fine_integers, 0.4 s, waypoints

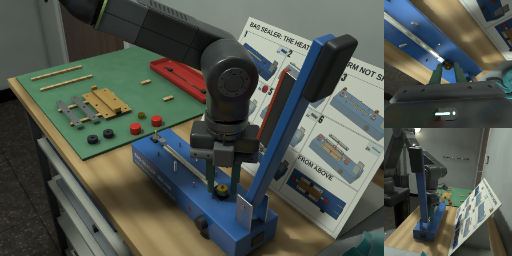R 381 541 83, 0 1 -100, 64 77 0, 29. Base. Camera 816 198 571, -70 45 -55, 53 85 1
38078,54066,8272,-10652,-29484,-111,2943,0,0,0

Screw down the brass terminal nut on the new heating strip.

38050,54060,8191,2399,-31323,-21,2943,5,4,0
